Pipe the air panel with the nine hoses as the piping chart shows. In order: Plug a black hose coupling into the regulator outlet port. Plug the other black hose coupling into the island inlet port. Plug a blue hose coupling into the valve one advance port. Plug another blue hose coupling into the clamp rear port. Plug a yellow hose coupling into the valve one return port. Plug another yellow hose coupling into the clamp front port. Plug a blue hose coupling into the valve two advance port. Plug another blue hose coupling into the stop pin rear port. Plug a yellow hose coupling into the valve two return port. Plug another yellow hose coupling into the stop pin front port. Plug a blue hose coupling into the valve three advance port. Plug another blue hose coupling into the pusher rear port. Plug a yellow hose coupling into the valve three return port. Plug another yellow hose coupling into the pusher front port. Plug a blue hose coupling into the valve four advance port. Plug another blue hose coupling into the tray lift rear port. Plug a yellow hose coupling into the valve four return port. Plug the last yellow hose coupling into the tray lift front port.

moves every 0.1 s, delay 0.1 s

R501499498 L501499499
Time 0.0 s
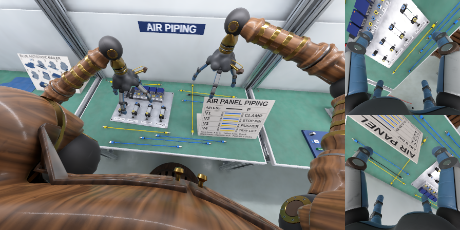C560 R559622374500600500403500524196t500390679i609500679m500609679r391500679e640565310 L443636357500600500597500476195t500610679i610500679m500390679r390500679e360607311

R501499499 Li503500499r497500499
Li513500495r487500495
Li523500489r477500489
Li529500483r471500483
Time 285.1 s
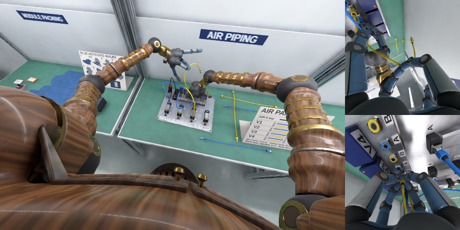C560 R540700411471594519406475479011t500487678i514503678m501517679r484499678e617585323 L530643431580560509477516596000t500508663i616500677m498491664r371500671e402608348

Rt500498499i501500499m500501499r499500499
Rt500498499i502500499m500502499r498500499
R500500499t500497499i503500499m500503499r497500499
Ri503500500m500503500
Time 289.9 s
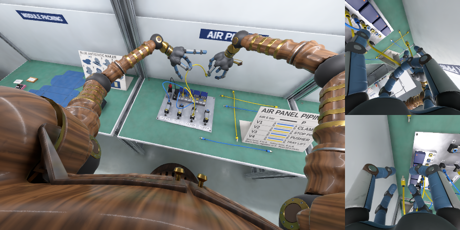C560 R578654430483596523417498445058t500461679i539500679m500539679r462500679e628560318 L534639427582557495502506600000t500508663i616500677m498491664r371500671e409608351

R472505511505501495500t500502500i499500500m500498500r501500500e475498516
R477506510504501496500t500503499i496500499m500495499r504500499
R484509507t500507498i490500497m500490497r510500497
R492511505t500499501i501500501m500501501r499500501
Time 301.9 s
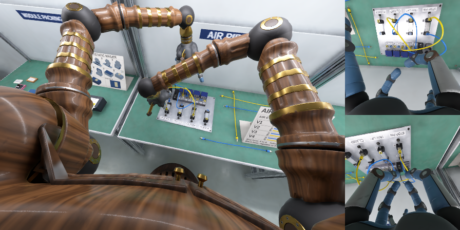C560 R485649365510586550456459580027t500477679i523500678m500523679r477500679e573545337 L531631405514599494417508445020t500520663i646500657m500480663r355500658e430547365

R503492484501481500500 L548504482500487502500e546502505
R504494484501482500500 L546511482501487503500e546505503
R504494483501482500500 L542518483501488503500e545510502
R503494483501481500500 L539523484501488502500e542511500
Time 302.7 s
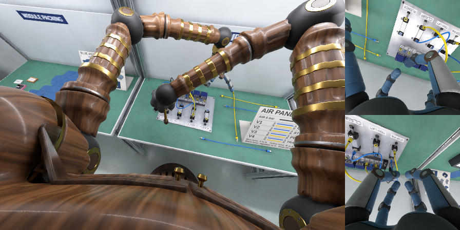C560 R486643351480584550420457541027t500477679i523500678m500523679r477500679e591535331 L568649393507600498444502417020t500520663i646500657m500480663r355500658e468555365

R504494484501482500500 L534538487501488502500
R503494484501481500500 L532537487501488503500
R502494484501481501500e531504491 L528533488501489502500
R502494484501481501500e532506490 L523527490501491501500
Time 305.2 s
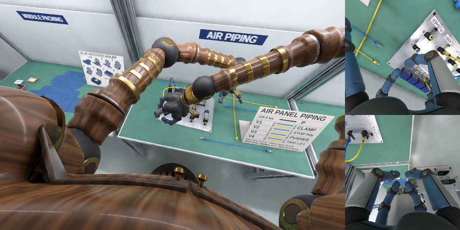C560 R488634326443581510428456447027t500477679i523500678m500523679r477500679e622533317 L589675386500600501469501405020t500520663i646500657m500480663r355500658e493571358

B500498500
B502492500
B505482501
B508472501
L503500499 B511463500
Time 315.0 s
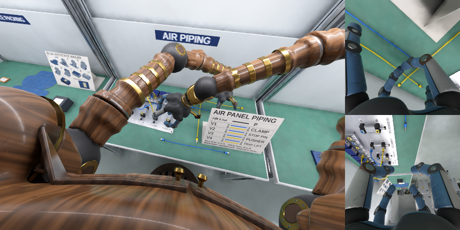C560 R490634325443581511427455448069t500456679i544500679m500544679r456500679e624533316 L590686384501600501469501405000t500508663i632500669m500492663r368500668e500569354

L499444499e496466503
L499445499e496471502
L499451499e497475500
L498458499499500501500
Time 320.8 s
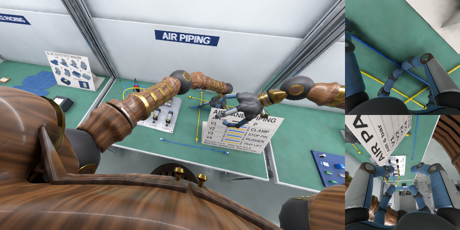C560 R567634327443581511427456448069t500456679i544500679m500544679r456500679e672544245 L590719385500600500469500405001t500510663i646500657m500489663r354500657e508596344

Lt500496497i500500501m500505496r501500501
Lt500489491i497500503m500516487r506500505
Lt500483485i493500506m500525477r508500506
Lt500482484i492500506m500527475r508500506
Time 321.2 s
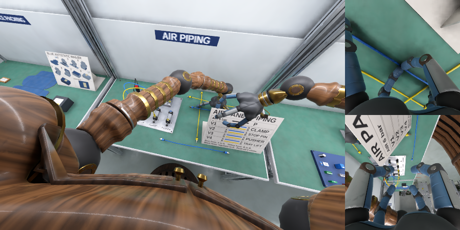C560 R567634327443581511427456448069t500456679i544500679m500544679r456500679e672544245 L590719385500600500469500405000t500507663i644500659m500491663r357500660e508596344

Li492500506r508500506
Li492500506r508500506
Lt500482483i492500505m500527474r508500505
Li492500505r508500505
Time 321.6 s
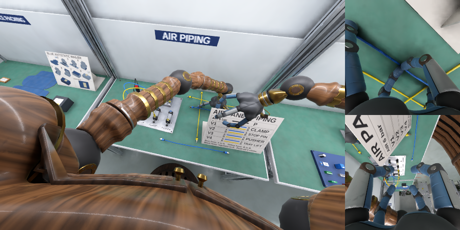C560 R567634327443581511427456448069t500456679i544500679m500544679r456500679e672544245 L590719385500600500469500405000t500508663i636500665m500491663r365500666e508596344

Li492500505r508500505
Li492500505r508500505
hold
Li492500505r508500505
L498501499i492500505r508500505
hold
Li492500505r508500505
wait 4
L498499499
L498495499e504498498
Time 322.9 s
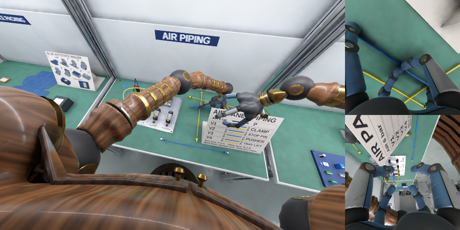C560 R567634327443581511427456448069t500456679i544500679m500544679r456500679e672544245 L590719385500600500469500405000t500508663i633500667m500491663r366500667e508596344

L499486499i492500505r508500505e501490502
L499472499i492500505r508500505e497479508
L498459499i493500504r507500504
L499449499i493500504r507500504
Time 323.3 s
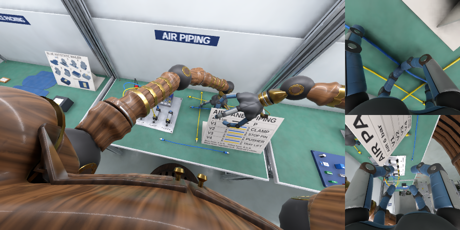C560 R567634327443581511427456448069t500456679i544500679m500544679r456500679e672544245 L590711384500600500469500405000t500508663i624500672m500491663r376500672e505585349

L499445499i493500504r507500504e493465511
L499443499i494500503r506500503e493465509
L499444499e493465506
L498444499e494468505
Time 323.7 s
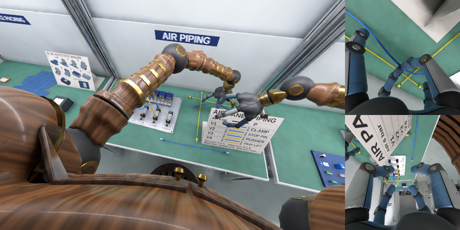C560 R567634327443581511427456448069t500456679i544500679m500544679r456500679e672544245 L590687384501600501469501405000t500508663i616501677m500491663r383500677e499567355

L499447499e495471502
L499453499e497476500
L499460499
L499467499
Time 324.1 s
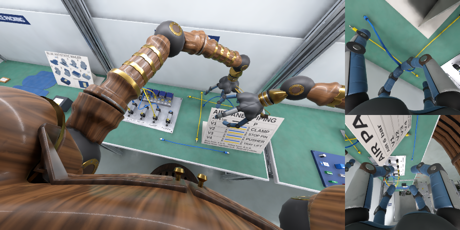C560 R567633327443581511427456448069t500456679i544500679m500544679r456500679e672544245 L590665384501600501469501405000t500508663i616501677m500491663r384500677e496553356

L499473499
L498475500
L498478499e503491498
L499482499
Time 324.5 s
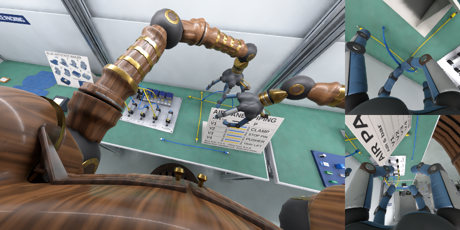C560 R567634327443581511427456448069t500456679i544500679m500544679r456500679e672544245 L590654384500600500469500405000t500508663i616501677m500491663r384500677e494547356

L499488499
hold
hold
L499499499
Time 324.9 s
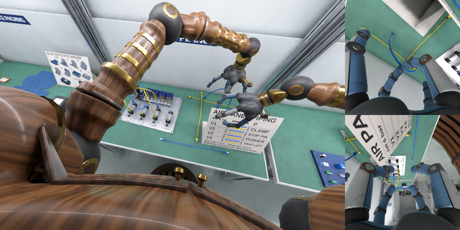C560 R567634327443581511427456448069t500456679i544500679m500544679r456500679e672544245 L590650384500600500469500405000t500508663i616501677m500491663r384500677e494546356

hold
hold
hold
hold
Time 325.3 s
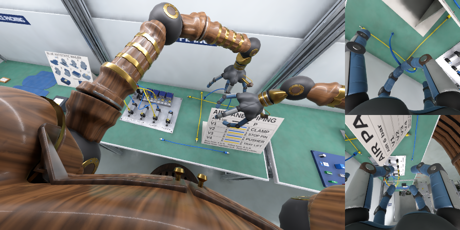C560 R567634327443581511427456448069t500456679i544500679m500544679r456500679e672544245 L590650384500600500469500405000t500508663i616501677m500491663r384500677e494546356

hold
hold
hold
hold
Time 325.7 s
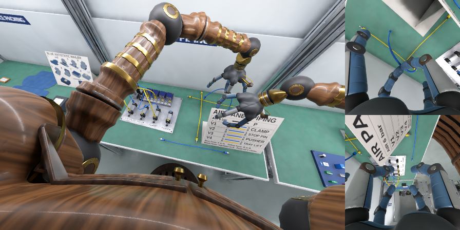C560 R567634327443581511427456448069t500456679i544500679m500544679r456500679e672544245 L590650384500600500469500405000t500508663i616501677m500491663r384500677e494546356

hold
hold
hold
hold
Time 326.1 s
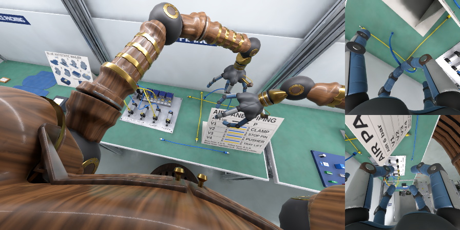C560 R567634327443581511427456448069t500456679i544500679m500544679r456500679e672544245 L590650384500600500469500405000t500508663i616501677m500491663r384500677e494546356

hold
hold
hold
hold
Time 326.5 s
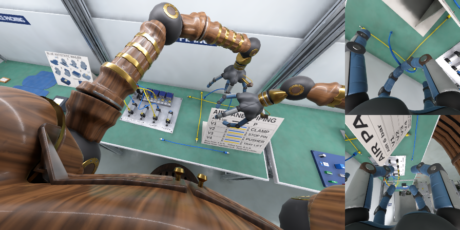C560 R567634327443581511427456448069t500456679i544500679m500544679r456500679e672544245 L590650384500600500469500405000t500508663i616501677m500491663r384500677e494546356

hold
hold
hold
hold
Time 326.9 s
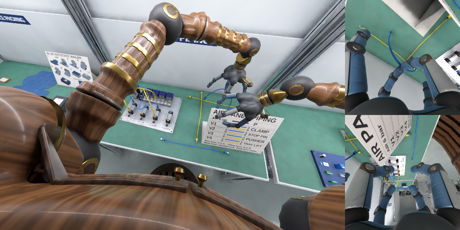C560 R567634327443581511427456448069t500456679i544500679m500544679r456500679e672544245 L590650384500600500469500405000t500508663i616501677m500491663r384500677e494546356

hold
hold
hold
hold
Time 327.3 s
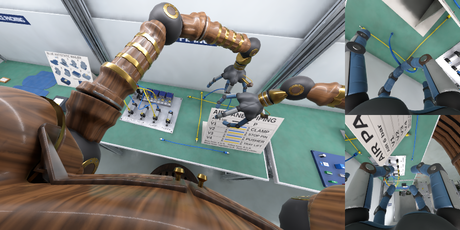C560 R567634327443581511427456448069t500456679i544500679m500544679r456500679e672544245 L590650384500600500469500405000t500508663i616501677m500491663r384500677e494546356

hold
hold
hold
hold
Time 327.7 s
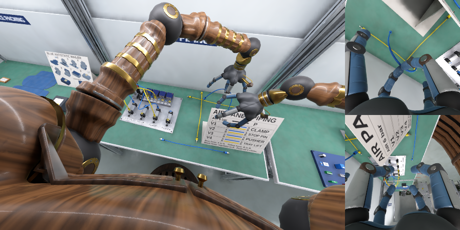C560 R567634327443581511427456448069t500456679i544500679m500544679r456500679e672544245 L590650384500600500469500405000t500508663i616501677m500491663r384500677e494546356

hold
hold
hold
hold
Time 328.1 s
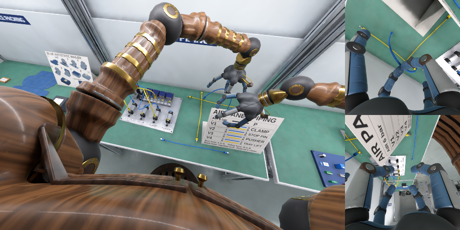C560 R567634327443581511427456448069t500456679i544500679m500544679r456500679e672544245 L590650384500600500469500405000t500508663i616501677m500491663r384500677e494546356

hold
hold
hold
hold
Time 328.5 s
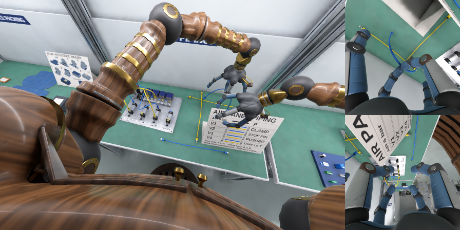C560 R567634327443581511427456448069t500456679i544500679m500544679r456500679e672544245 L590650384500600500469500405000t500508663i616501677m500491663r384500677e494546356

hold
hold
hold
hold
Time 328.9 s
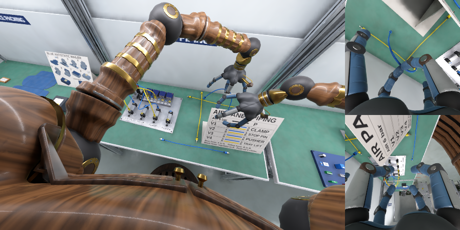C560 R567634327443581511427456448069t500456679i544500679m500544679r456500679e672544245 L590650384500600500469500405000t500508663i616501677m500491663r384500677e494546356

hold
hold
hold
hold
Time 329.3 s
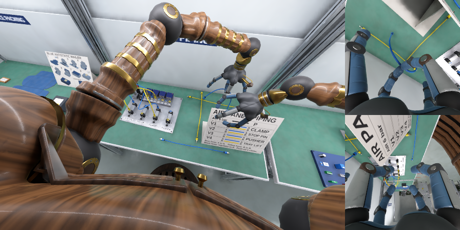C560 R567634327443581511427456448069t500456679i544500679m500544679r456500679e672544245 L590650384500600500469500405000t500508663i616501677m500491663r384500677e494546356

hold
hold
hold
hold
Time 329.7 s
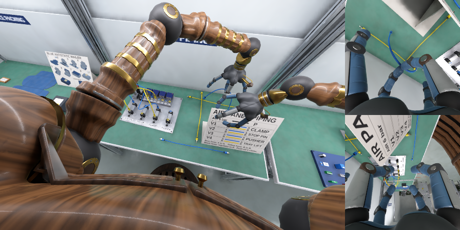C560 R567634327443581511427456448069t500456679i544500679m500544679r456500679e672544245 L590650384500600500469500405000t500508663i616501677m500491663r384500677e494546356

hold
hold
hold
hold
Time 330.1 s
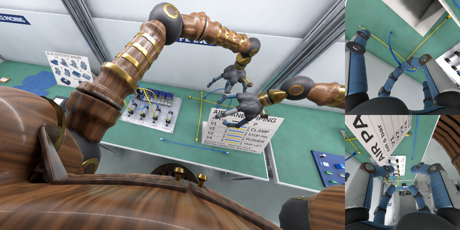C560 R567634327443581511427456448069t500456679i544500679m500544679r456500679e672544245 L590650384500600500469500405000t500508663i616501677m500491663r384500677e494546356

hold
hold
hold
hold
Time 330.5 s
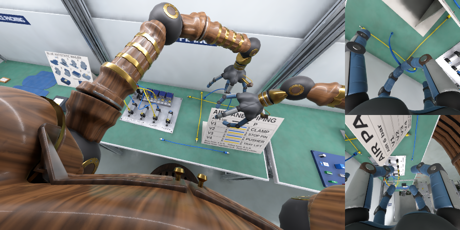C560 R567634327443581511427456448069t500456679i544500679m500544679r456500679e672544245 L590650384500600500469500405000t500508663i616501677m500491663r384500677e494546356

hold
hold
hold
hold
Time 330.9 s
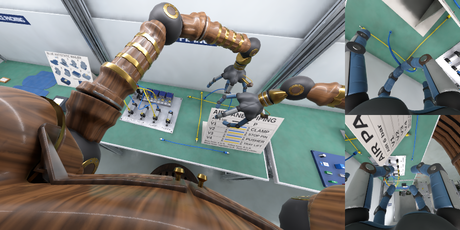C560 R567634327443581511427456448069t500456679i544500679m500544679r456500679e672544245 L590650384500600500469500405000t500508663i616501677m500491663r384500677e494546356

hold
hold
hold
hold
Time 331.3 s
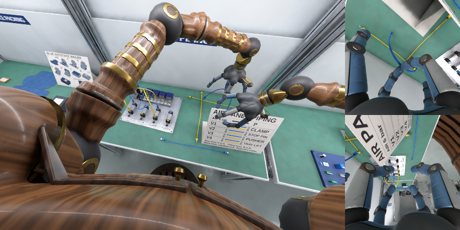C560 R567634327443581511427456448069t500456679i544500679m500544679r456500679e672544245 L590650384500600500469500405000t500508663i616501677m500491663r384500677e494546356

hold
L496497500501501499500
L493495501501503499500
L489493502502505499500
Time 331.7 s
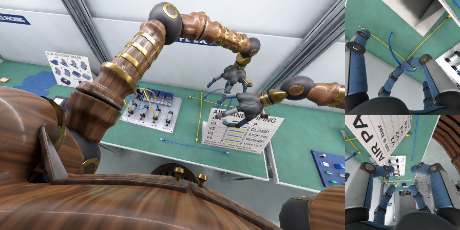C560 R567634327443581511427456448069t500456679i544500679m500544679r456500679e672544245 L589650385501600501468501405000t500508663i616501677m500491663r384500677e492545356

L487491502502506499500
L484488503502508498500
L481487504503509498500e481485504
L477484506504511498500
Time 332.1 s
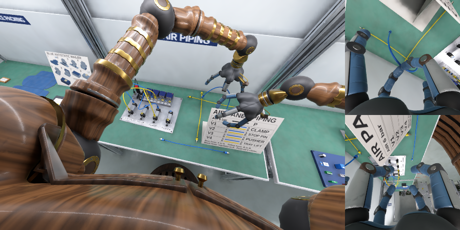C560 R567634327443581511427456448069t500456679i544500679m500544679r456500679e672544245 L583646386503600504458505410000t500508663i616501677m500491663r384500677e484539358

R500499500 L475482506505513498500
R504497504 L472481508505514497500
R508495509 L470479509505516497500e461490507
R515493516 L468479509505516497500e457496508
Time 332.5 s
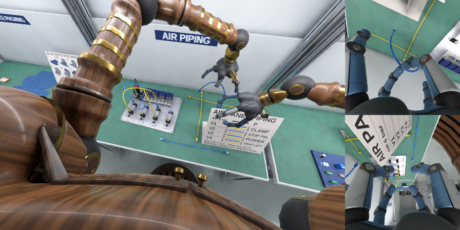C560 R568633328443581511427456448069t500456679i544500679m500544679r456500679e672545244 L573638390509599511440514421000t500508663i616501677m500491663r384500677e468531361

R519491522 L468478509505516497500e456498507
R520489528 L469479509506516497500e454503506
R517489532 L469479508506516497500e454504504
R508490535 L468479509505516497500e456498500
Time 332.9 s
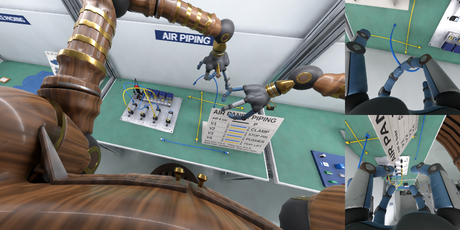C560 R576630338443581511427456448069t500456679i544500679m500544679r456500679e673547246 L561630394516597516425523438000t500508663i616501677m500491663r384500677e452529362

R498492537 L468478509505517497500e457497498
R486495538 L468480509505517497500e455511500
R476497538 L468480509505516497500e454516499
R470499538 L468479509506516497500e457510495
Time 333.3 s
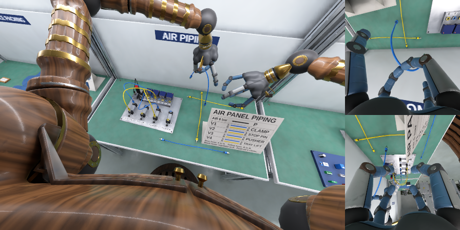C560 R575627356443581510427455448069t500456679i544500679m500544679r456500679e668548264 L546620398526595520412532465000t500508663i616501677m500491663r384500677e425531361

R467499538 L469478509506516496500e459505492
R467499538 L469479509505516496500e461507491
R467499537 L469479509505516497500e462508490
R464500534 L469479509506516497500e464510489
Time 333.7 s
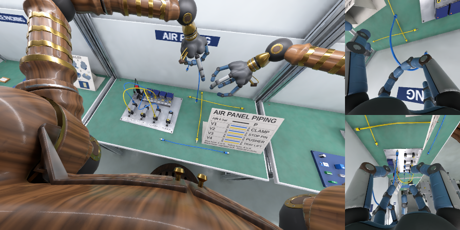C560 R561627373443582510427456448069t500456679i544500679m500544679r456500679e659549284 L534610403536591520408538491000t500508663i616501677m499491664r384500677e407532355

R462502531 L469479509506516497500e465513489
R460504526 L469479509505516497500e467516489
R457504522 L469478510505517496500e470517489
R454505518 L470479509506517496500
